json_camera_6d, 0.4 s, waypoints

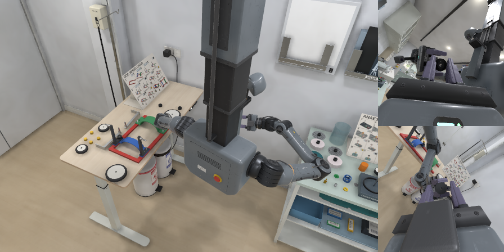R 287 -30 1702, -92 -10 39, 4 -98 -18, 44. L 266 -37 1722, 55 -28 -79, -81 8 -59, 28. Base. Camera 2228, -1 -75 -66
{"right": {"position": [0.287, -0.030, 1.702], "rotation": [-0.399, 0.149, -0.905, 0.035, -0.983, -0.178], "gripper": 0.044}, "left": {"position": [0.266, -0.037, 1.722], "rotation": [-0.224, -0.957, 0.186, -0.807, 0.075, -0.586], "gripper": 0.028}, "base": [0.000, 0.000, 0.000]}

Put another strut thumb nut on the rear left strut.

{"right": {"position": [0.281, -0.031, 1.704], "rotation": [-0.408, 0.148, -0.901, 0.039, -0.983, -0.179], "gripper": 0.000}, "left": {"position": [0.265, -0.036, 1.722], "rotation": [-0.224, -0.957, 0.185, -0.806, 0.076, -0.586], "gripper": 0.000}, "base": [0.000, 0.000, 0.000]}
